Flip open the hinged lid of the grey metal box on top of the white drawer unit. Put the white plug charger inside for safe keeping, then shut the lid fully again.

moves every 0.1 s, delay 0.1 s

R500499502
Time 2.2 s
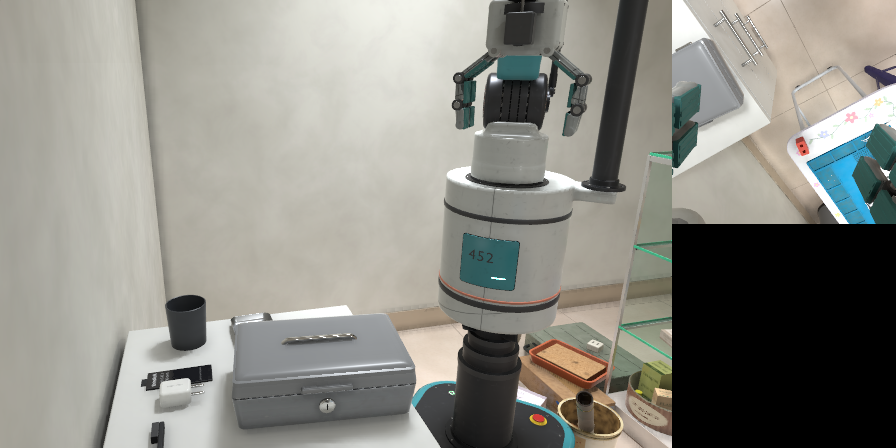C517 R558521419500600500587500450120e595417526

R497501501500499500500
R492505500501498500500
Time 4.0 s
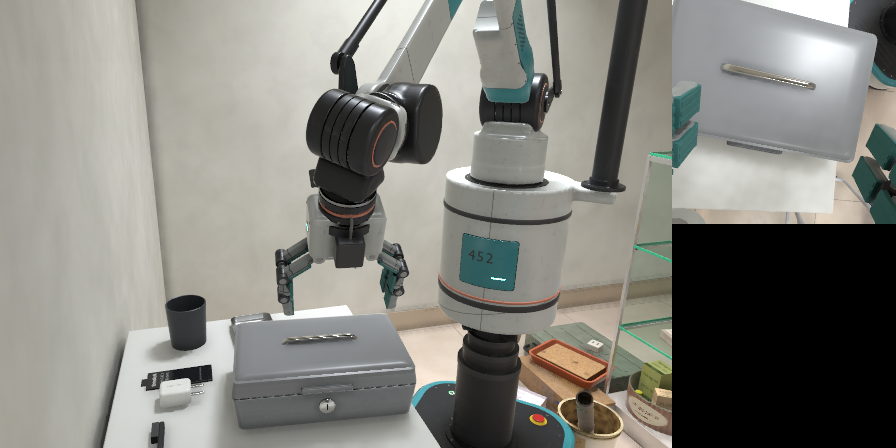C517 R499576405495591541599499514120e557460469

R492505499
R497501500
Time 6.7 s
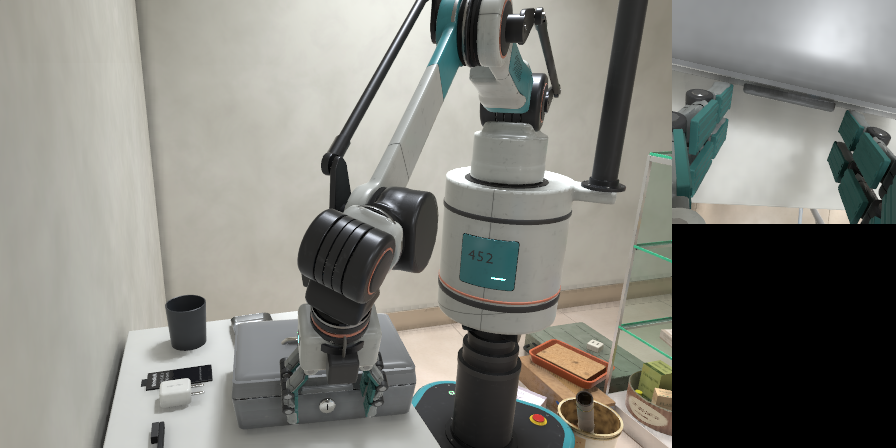C517 R498602389494591540599500514085e552488456

hold
hold
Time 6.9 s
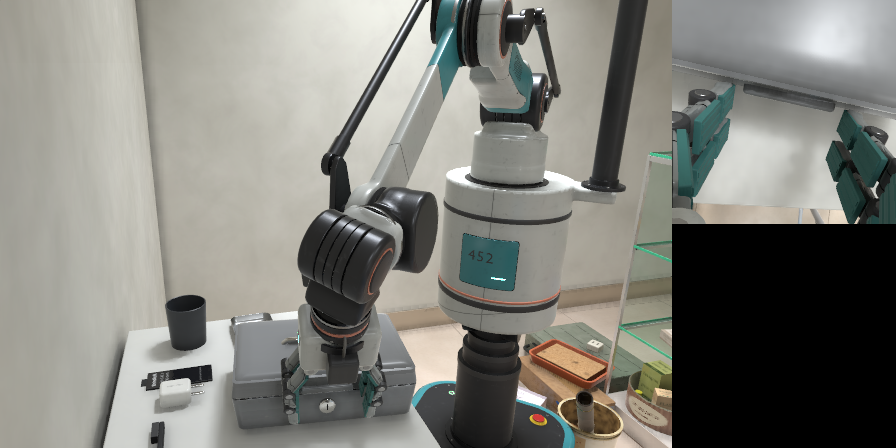C517 R498602389494591540599500514074e552488456

hold
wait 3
R500493502499500499500
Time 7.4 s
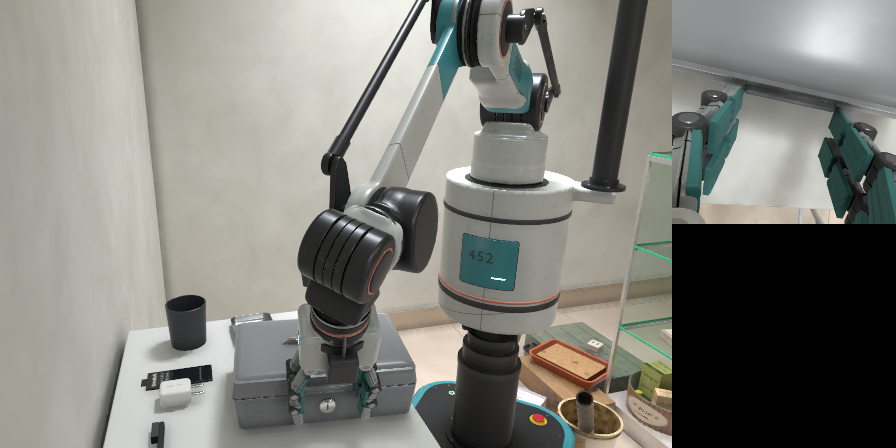C517 R498602389494591540599500514070e552488456

R500484502497500499500
R499471505494500499500
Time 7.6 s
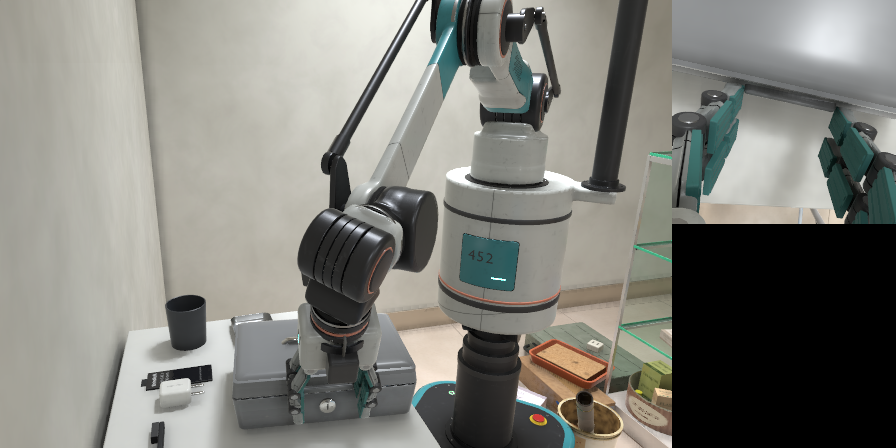C517 R498601389494592539599500514070e552486456

R499461509492500498500
R498454515490500498500
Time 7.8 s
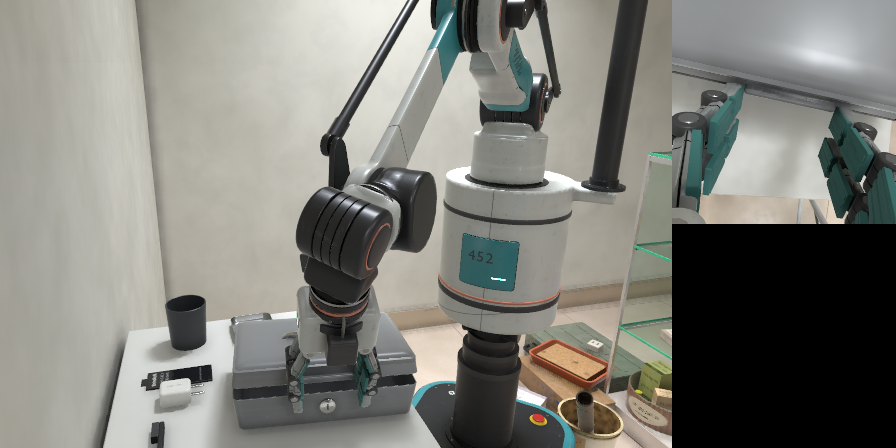C517 R498596390495593535599500514070e553480459

R497451521489500498500
R496453528488500499500
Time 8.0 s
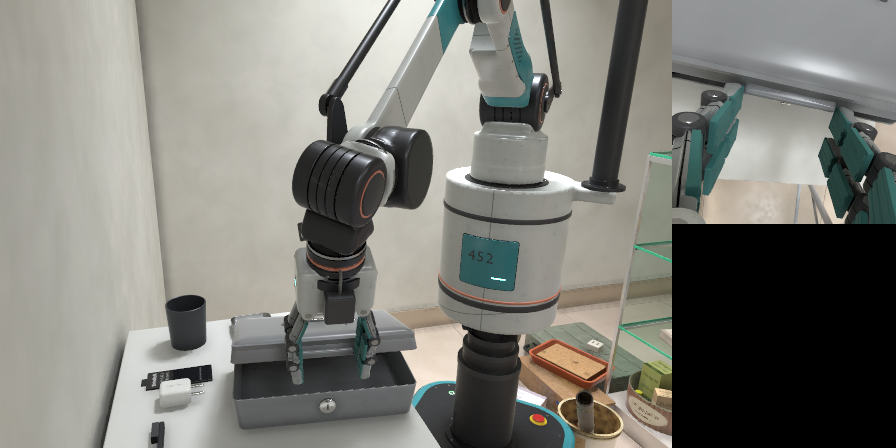C517 R498586393496596528599500514070e554468465

R495456533488500499500
R494461538489500499500
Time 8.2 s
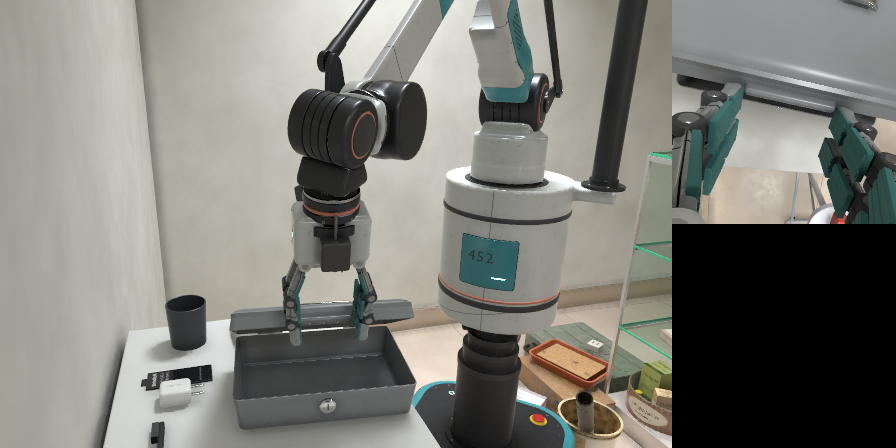C517 R497576398498598518599500515070e555456474

R493466542489501499500
R493472545489501498500
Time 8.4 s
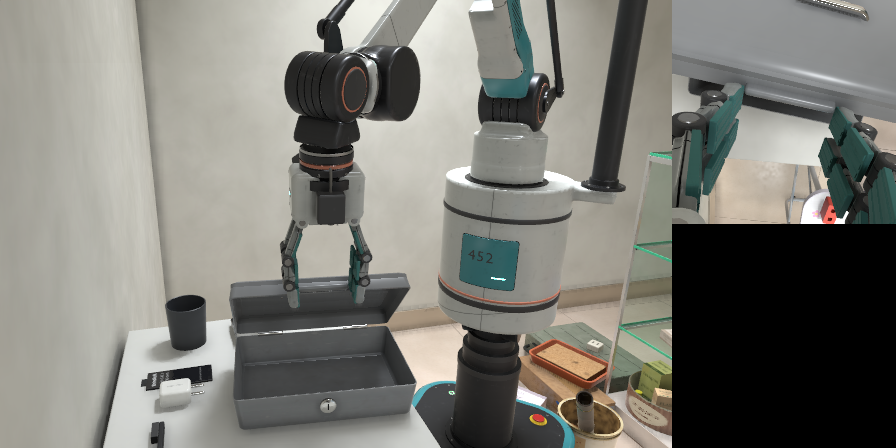C517 R496567406499600509599500515070e557446484

R493477548488500498500
R492484551488500499500
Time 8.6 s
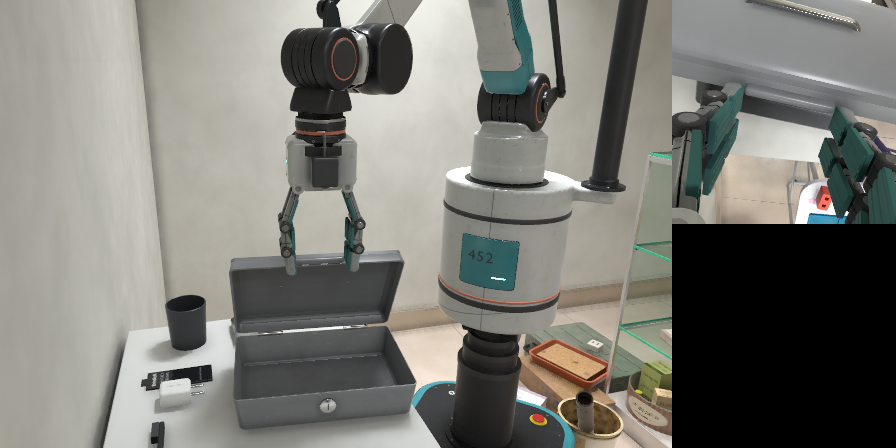C517 R495561416500600500599500515070e559438494

R492490552489501499500
R493497548490501498500
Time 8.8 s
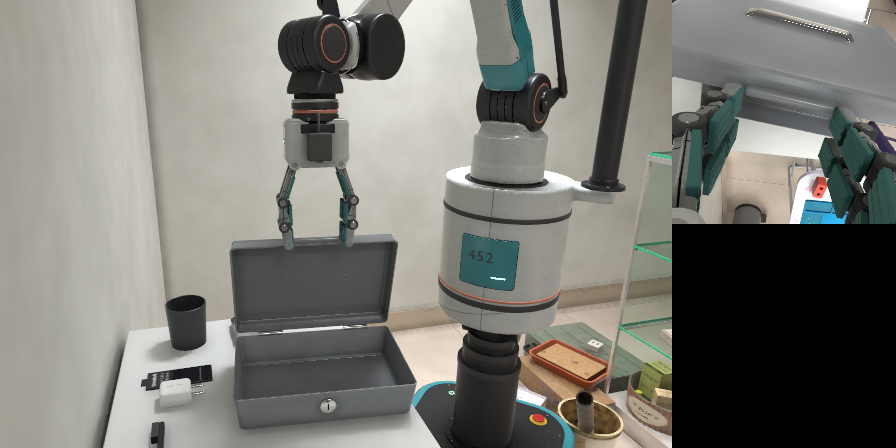C517 R493557427501599490599500515070e561432503

R494502541491501498500
R496503529494501499500
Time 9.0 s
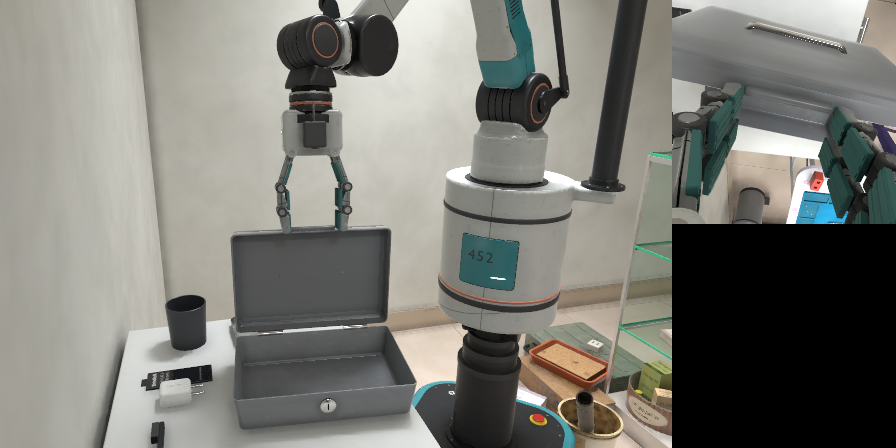C517 R491556438503598482599500515070e563428511

R498503518496501500515
R500502508
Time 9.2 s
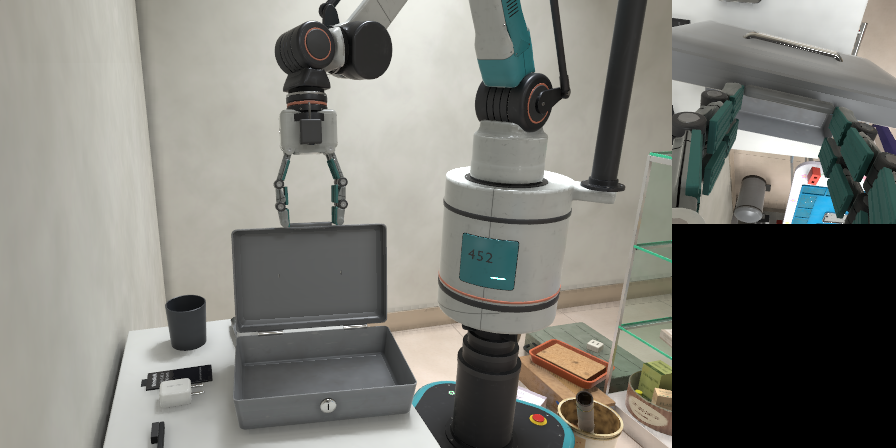C517 R490557444504597476599500515070e563427515

hold
hold
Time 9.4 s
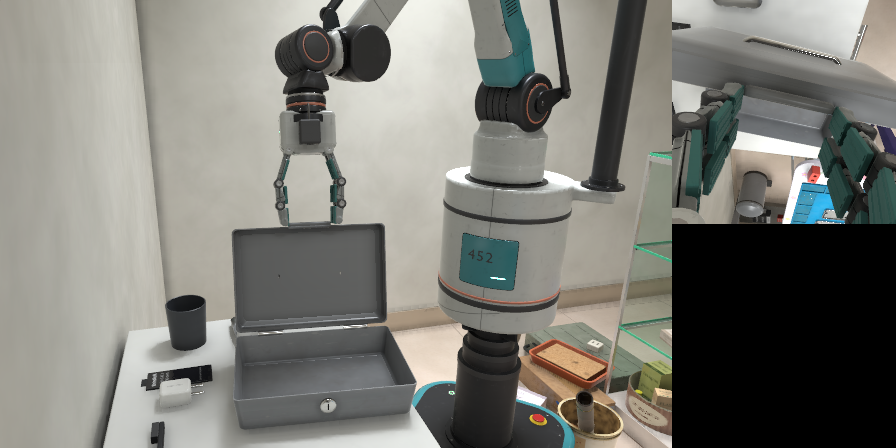C517 R490558447504597474599500515070e562427516

hold
R500498501
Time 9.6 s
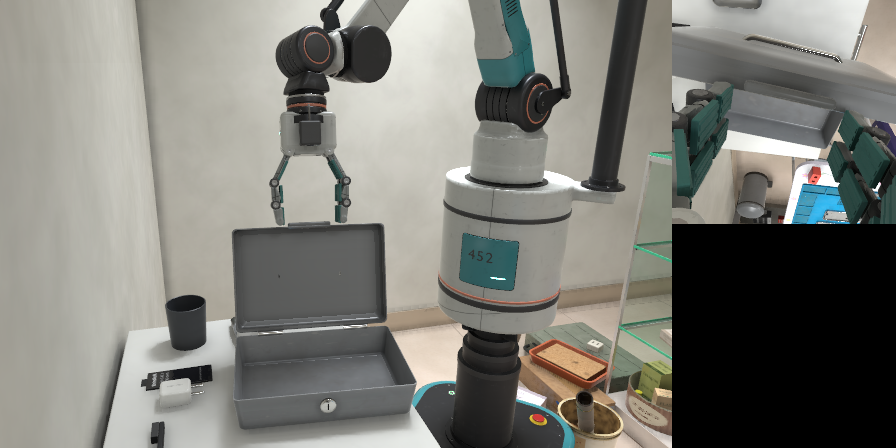C517 R490558446504597475599500514085e562427516

hold
hold
hold
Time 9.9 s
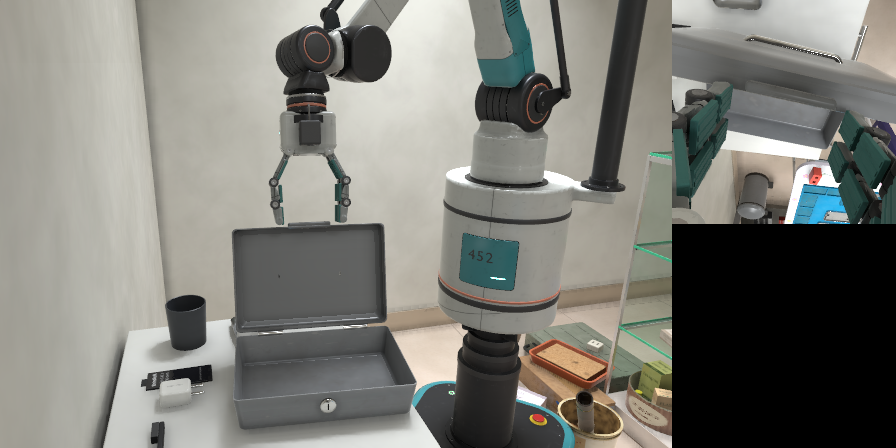C517 R490558446503597475599500514085e563427516

R500494500
R497491497
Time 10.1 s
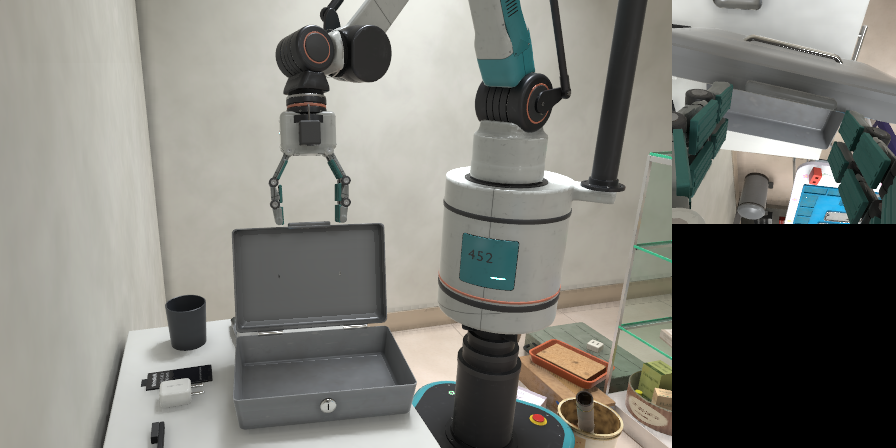C517 R490558446503597475599500514085e563427516

R492496489
R485504479501503499477
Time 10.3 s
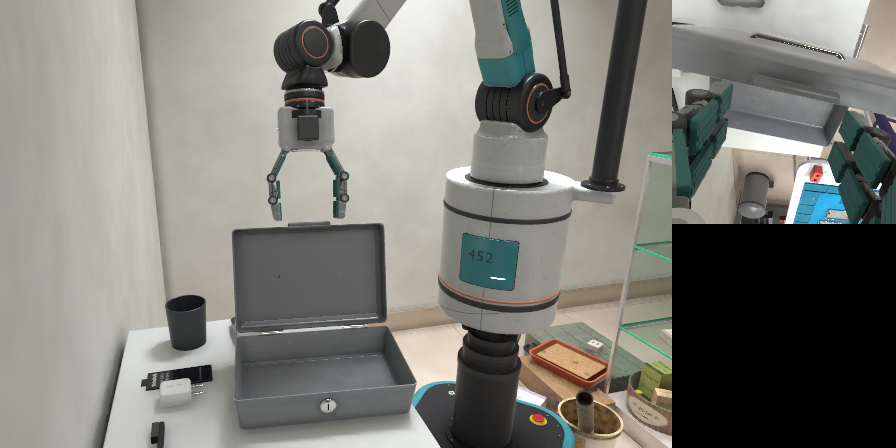C517 R489556445503597475599500514085e563426516

R478513471503514497500
R473520467505525495500
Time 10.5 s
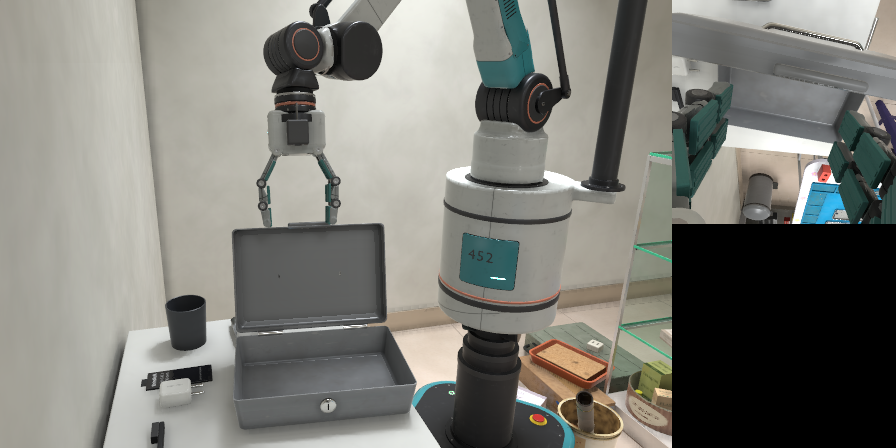C517 R485558440504597476600499509085e560429513

R471523469506530495500
R471523474506532495500
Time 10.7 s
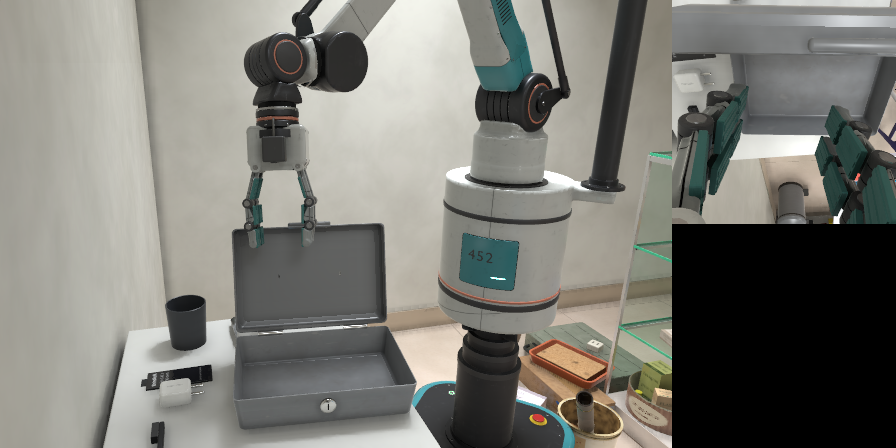C517 R478563432503598480599494488062e554434506

R471522478506533496500
R471522481506533497500
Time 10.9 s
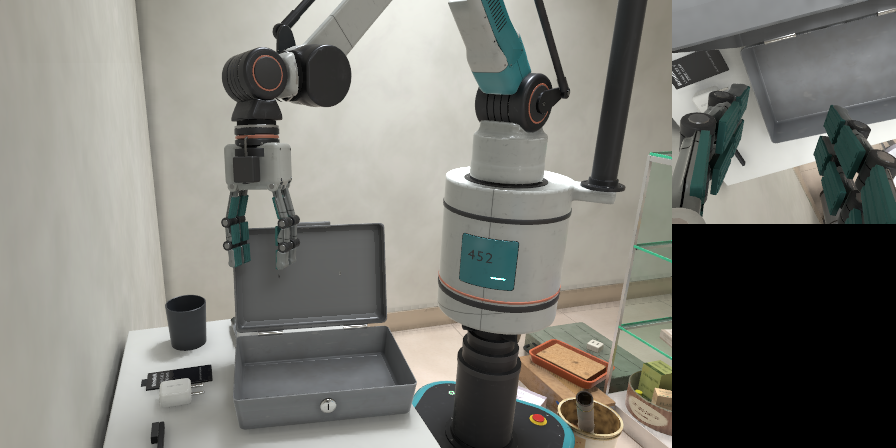C517 R471569427503599484593492463062e547441500

R469522483506533497500
R468523485506534498500
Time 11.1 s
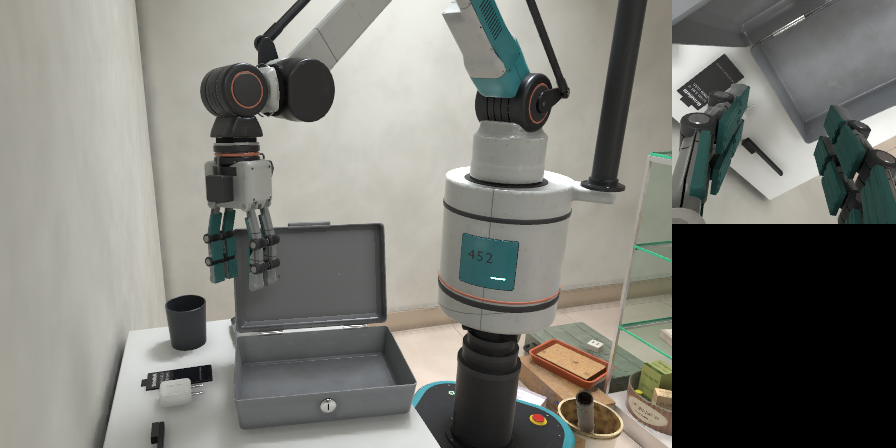C517 R465574423502599489580492441062e542448495

R467525485506534499500
R467527485506532500500
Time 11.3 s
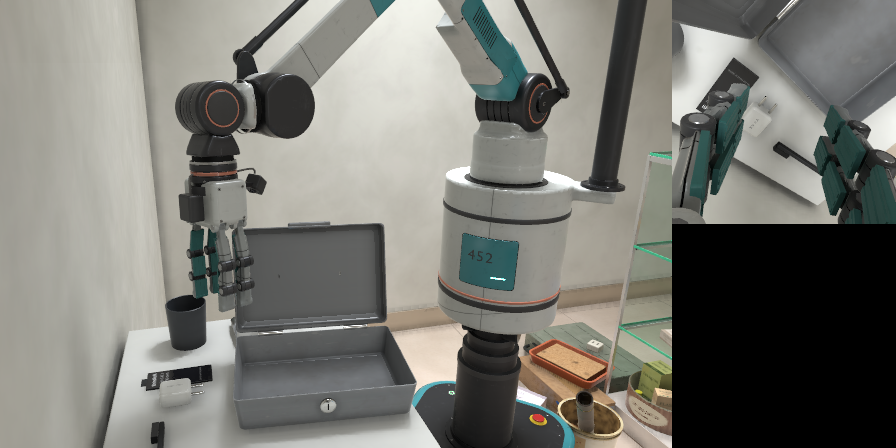C517 R457580419501600493562494422062e537456490

R469526485505528500500
R474524485503522501500
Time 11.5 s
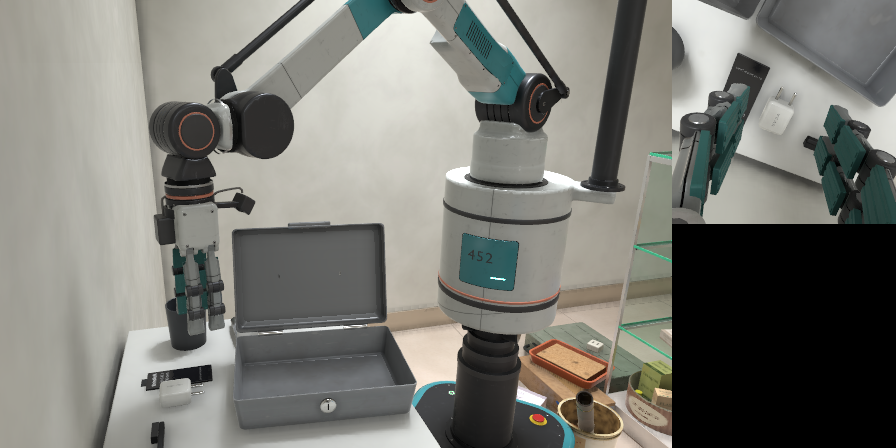C517 R449586416501600498542498409062e532466486

R482517488502512501500
R490509492
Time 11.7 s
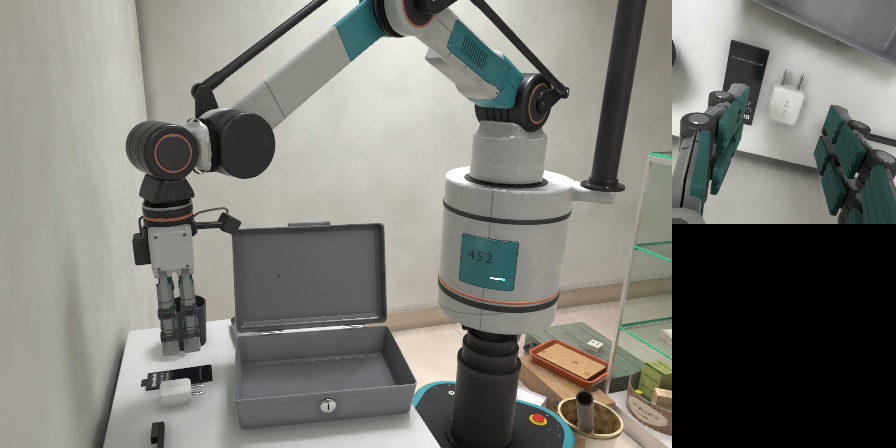C517 R444591412501600500528500404062e528476482

R496502496
R500499499499500501500
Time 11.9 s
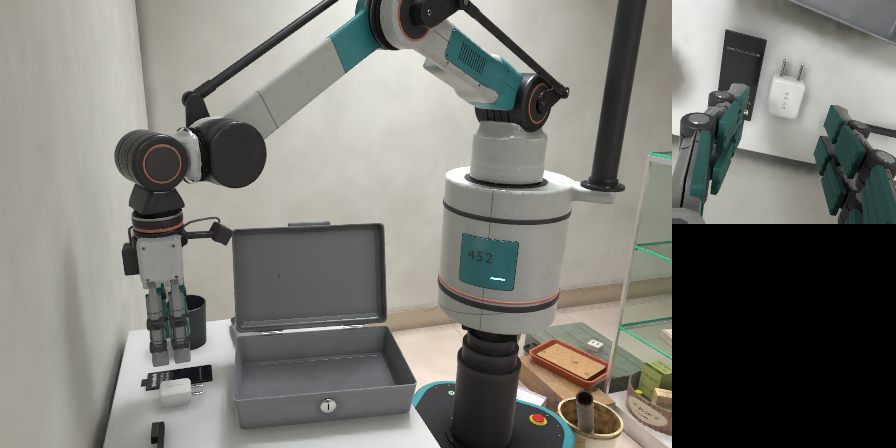C517 R442593411501600501527500404062e526481481

hold
hold
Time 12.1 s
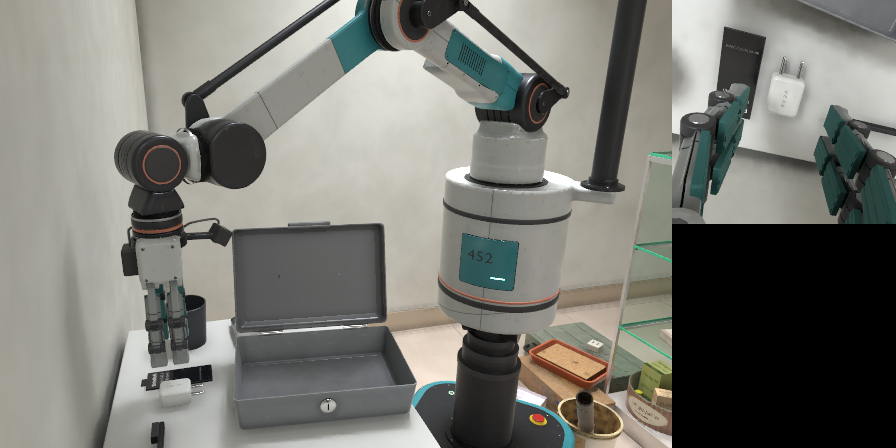C517 R442593411500600500527500404062e526481481

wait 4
R501498500
hold
hold
R501503500
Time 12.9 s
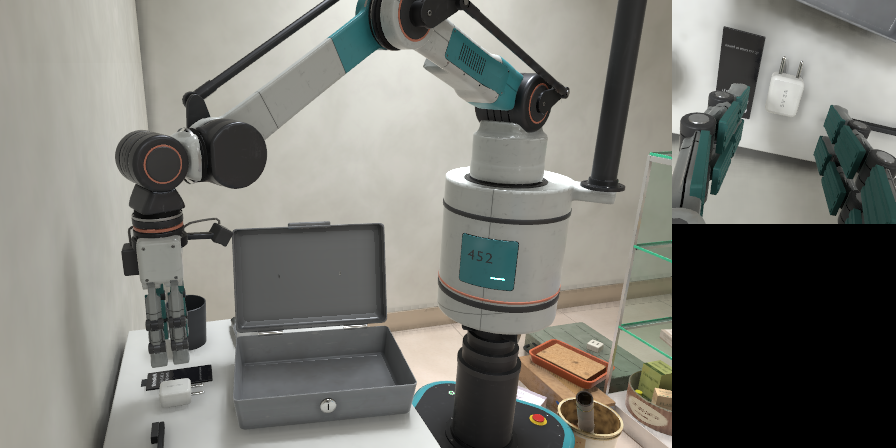C517 R442593411500600500527500404062e526481481

R501508500
R500516499500501500500
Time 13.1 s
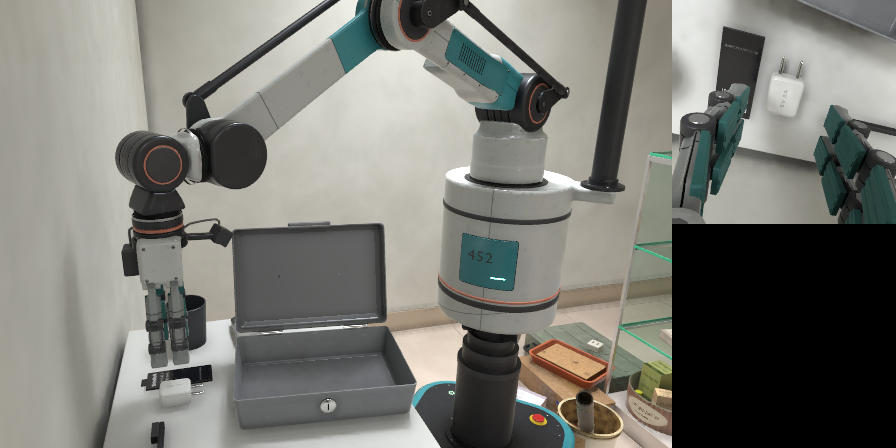C517 R442594411500600500527500404062e526481481

R499522499
R500523499
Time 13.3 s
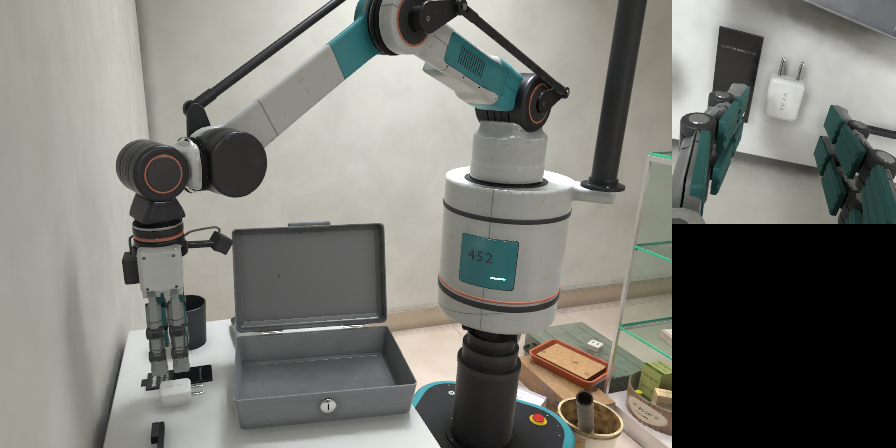C517 R442597410500600500526500404062e525484480

R501519500
R501515501
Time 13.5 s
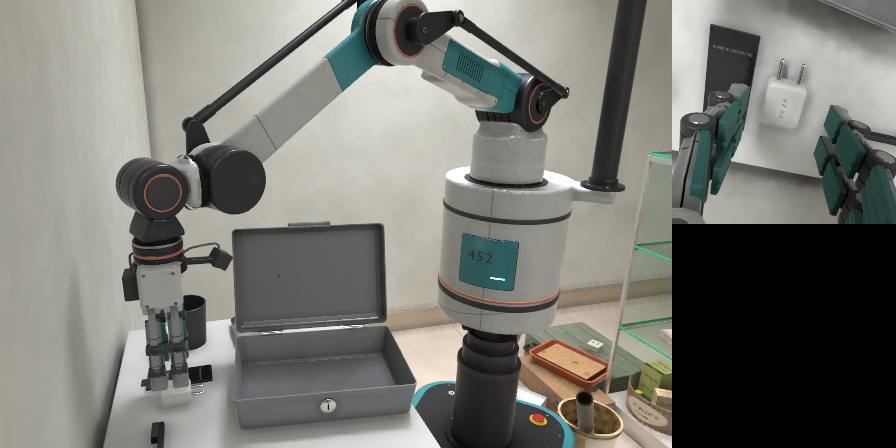C517 R441603410500600500526500403062e524488479

R501512501
R501509500
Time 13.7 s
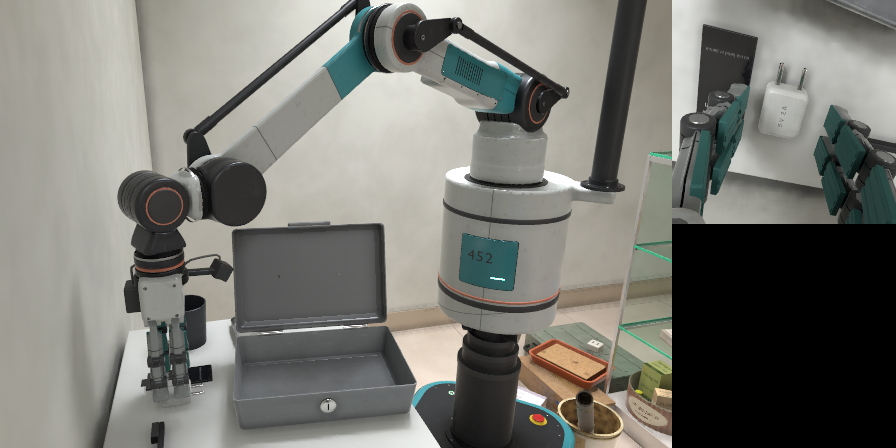C517 R441607410500600500526500403062e523491479

R501506500
R501503500
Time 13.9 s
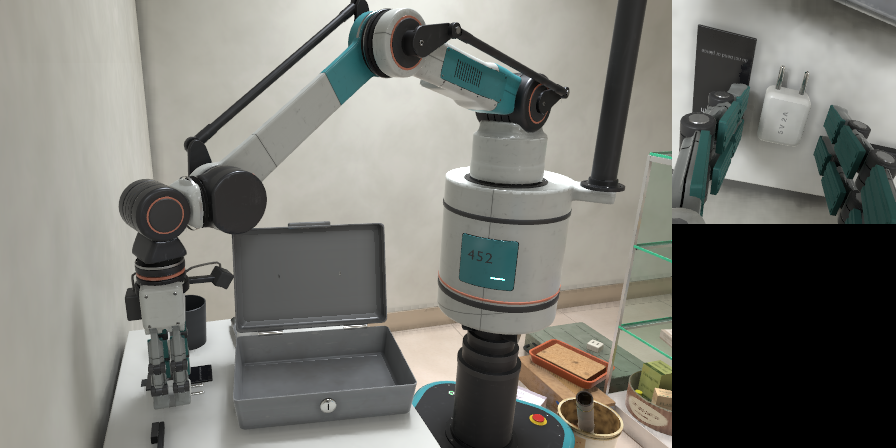C517 R441610410500600500526500403062e523492478

hold
hold
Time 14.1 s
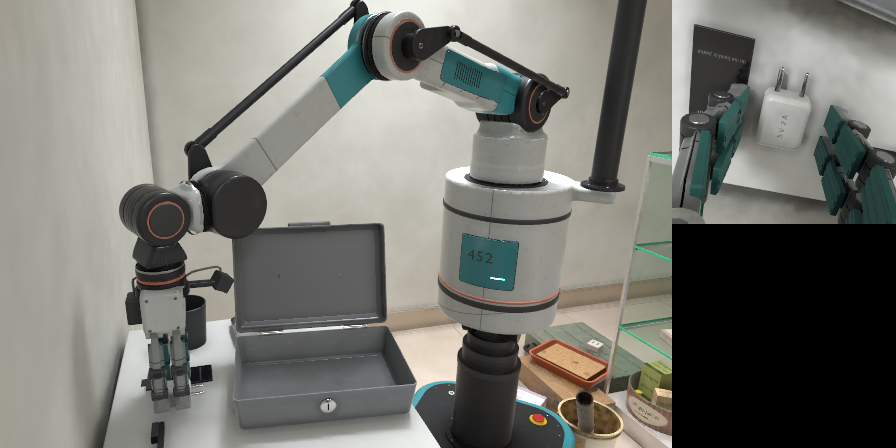C517 R441611410500600500526500403062e523493478

R501498501500500500467
hold
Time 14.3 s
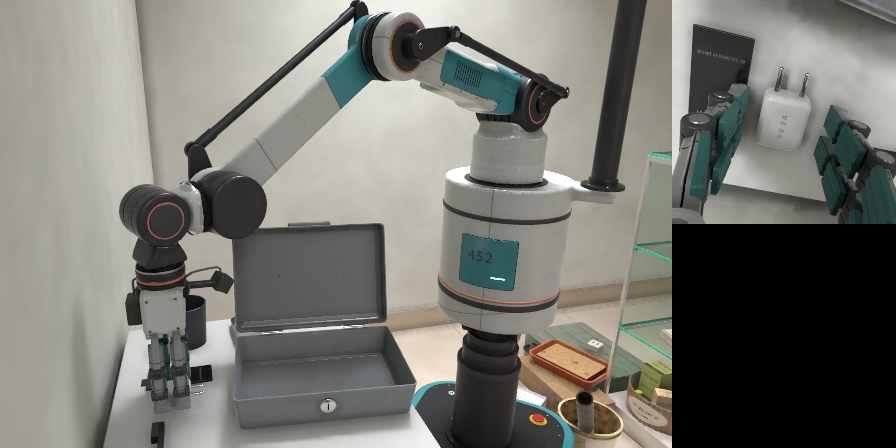C517 R441611410500600500526500403062e523493478

hold
hold
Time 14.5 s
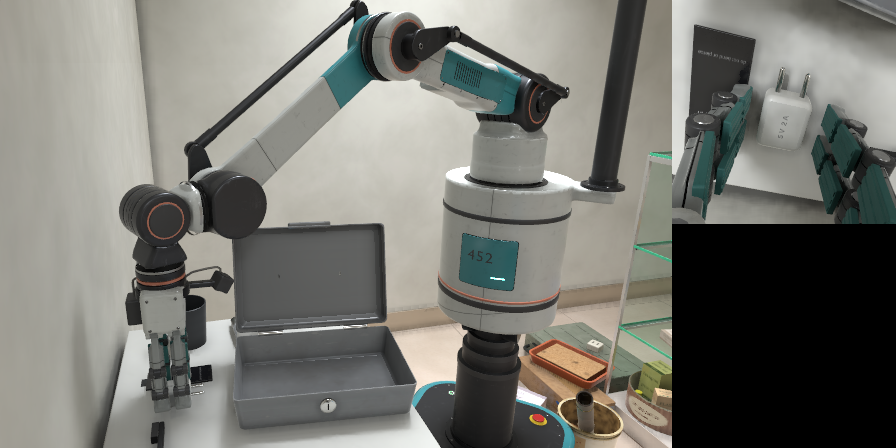C517 R441611410500600500526500403049e523493478

hold
hold
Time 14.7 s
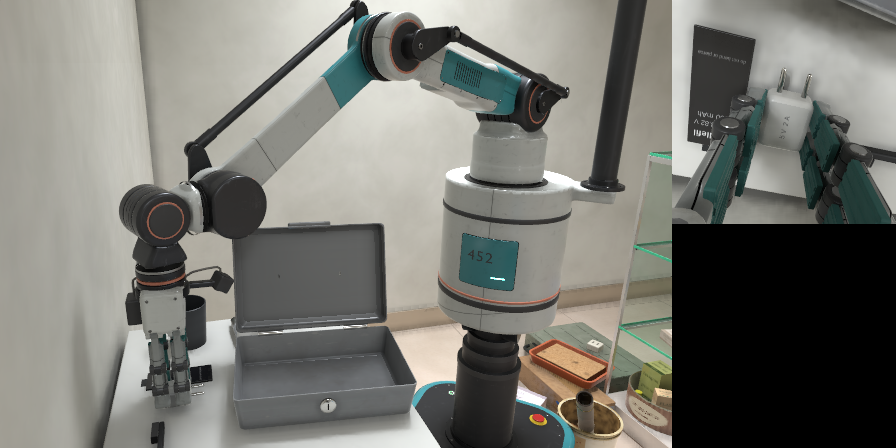C517 R441611410500600500526500403035e523493478

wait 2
R501491500
R503483500
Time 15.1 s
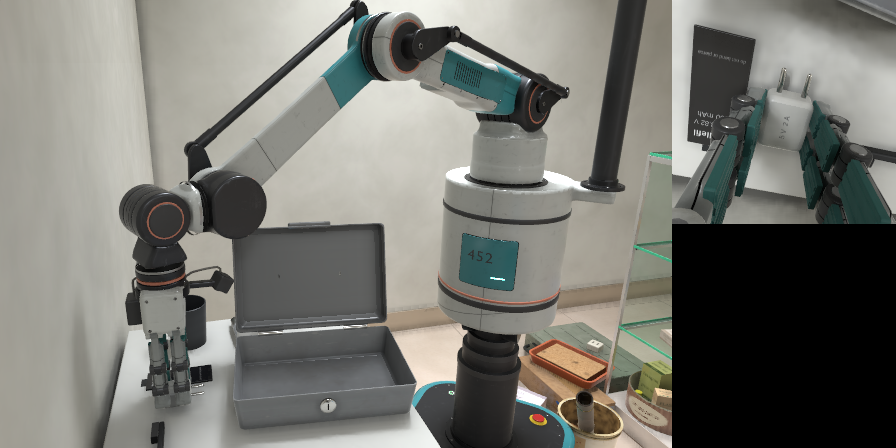C517 R441611410500600500526500403035e523493478

R510472501500498500500
R518463502500493500500
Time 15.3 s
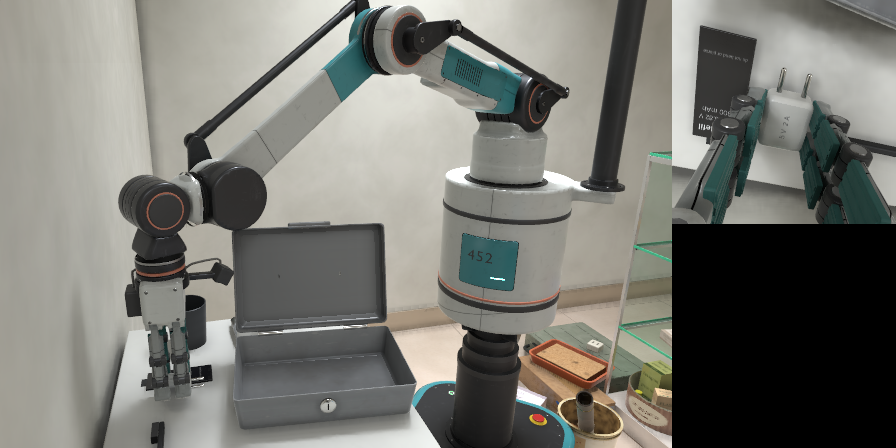C517 R442606410500600500526500404035e523491479

R531462503500481500500
R542467503500471500500
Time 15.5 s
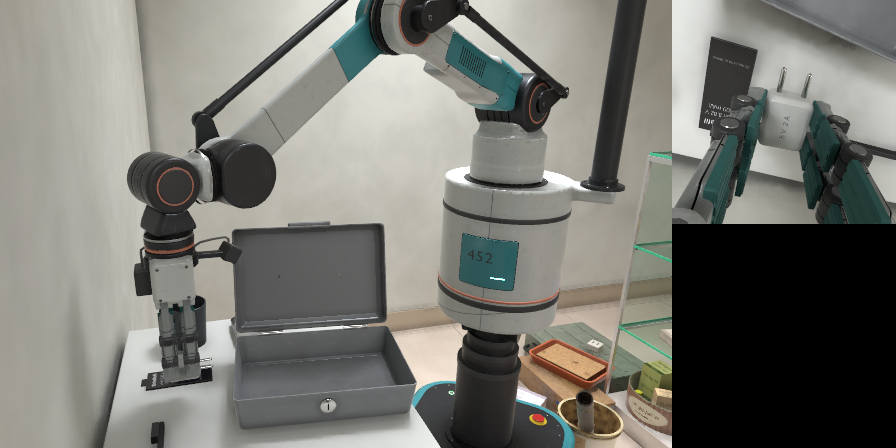C517 R447598411500600500534500406035e526483480

R546476503500466500500
R546484503500464500500
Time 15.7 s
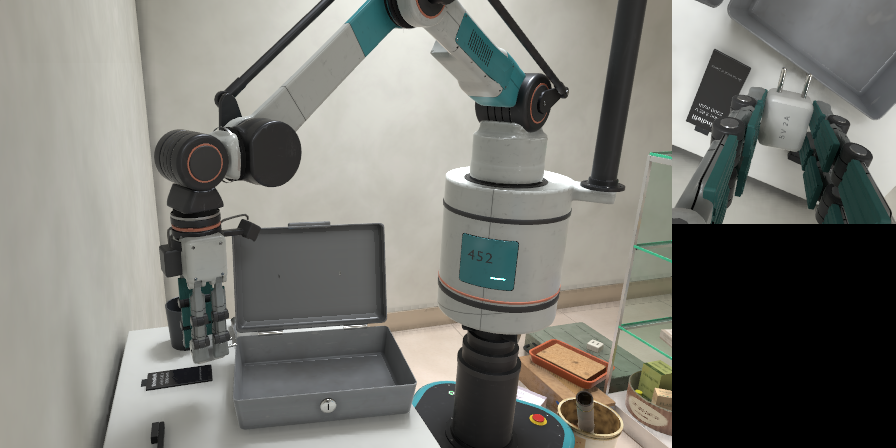C517 R457592411500600500556500417036e531472481

R546490503501464500500
R547493503501465499500
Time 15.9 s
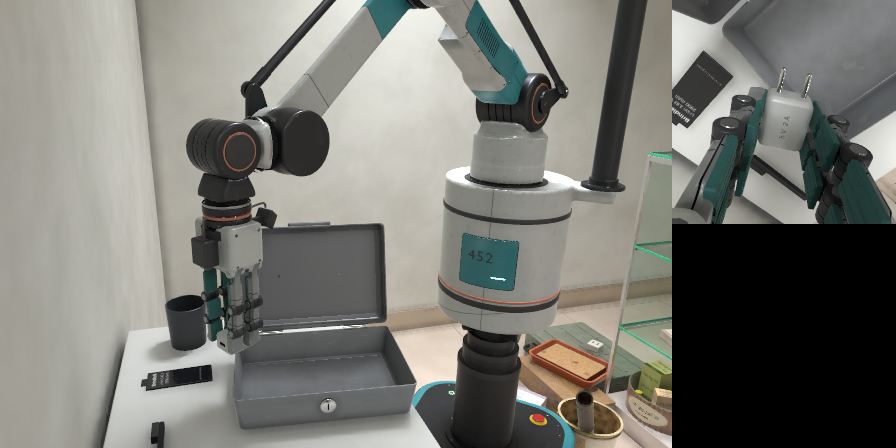C517 R467589412499600499577500436036e537464482

R548497504500465499500
R548502504500465499500
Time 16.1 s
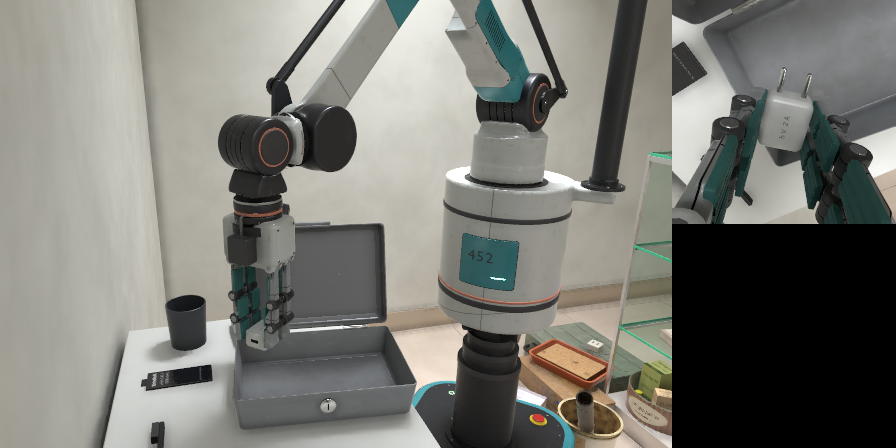C517 R477588412500600500591500458036e542459482

R544510504500470500500
R535517503501476500500
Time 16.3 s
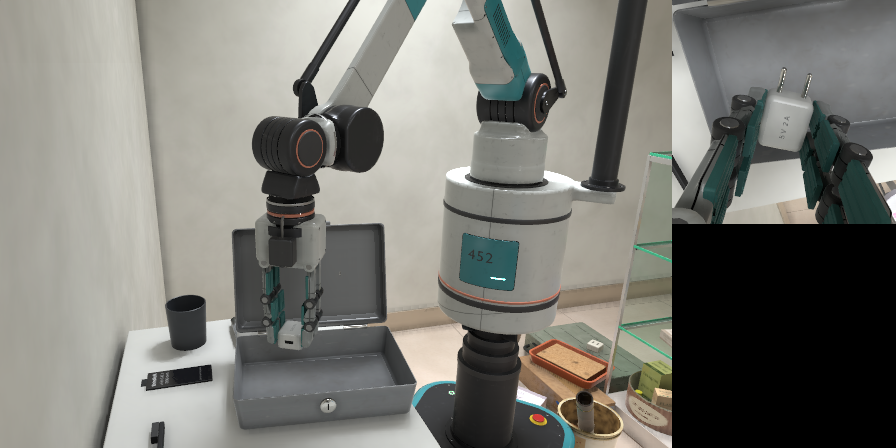C517 R487589413500600500599500483036e546455482

R521518501501486499500
R508515501
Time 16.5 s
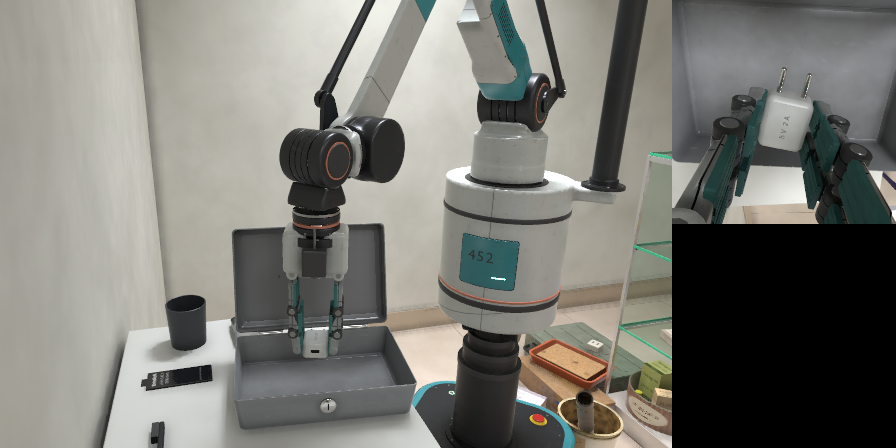C517 R494594414499600500600501499035e549454480

R502508501
hold
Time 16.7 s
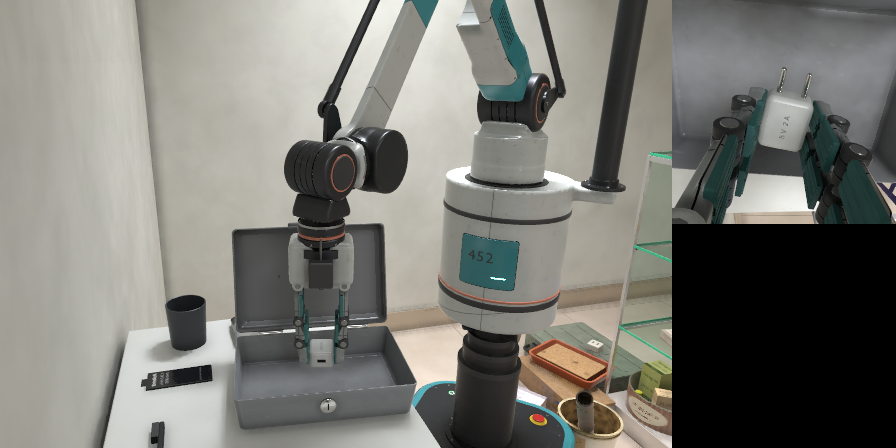C517 R495597414500600500600500500035e548456479

hold
hold
hold
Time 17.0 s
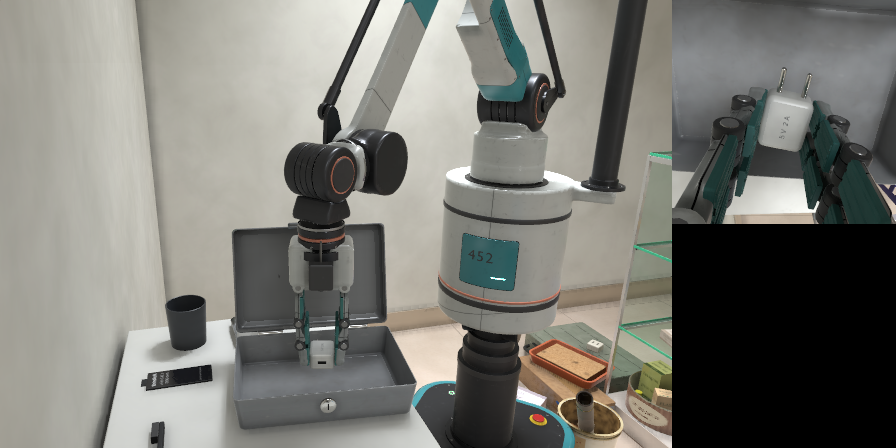C517 R495597414500600500600500500035e548457479

hold
hold
R499499501
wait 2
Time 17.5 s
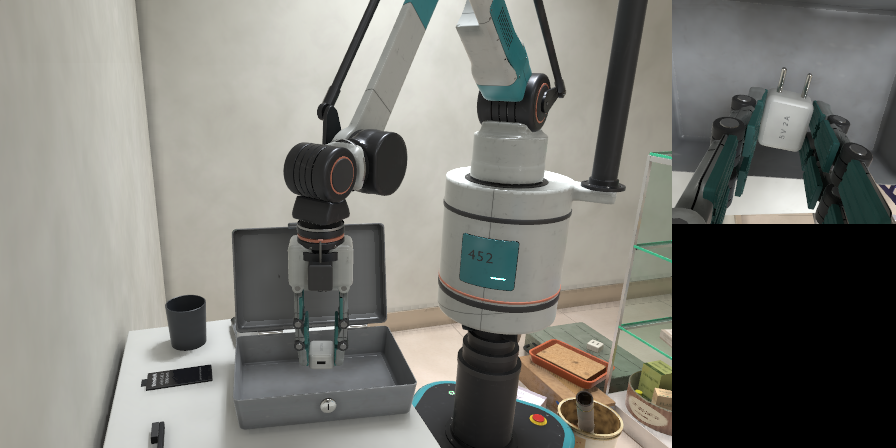C517 R495597414500600500600500500035e548457478

hold
R501502501
R501507501
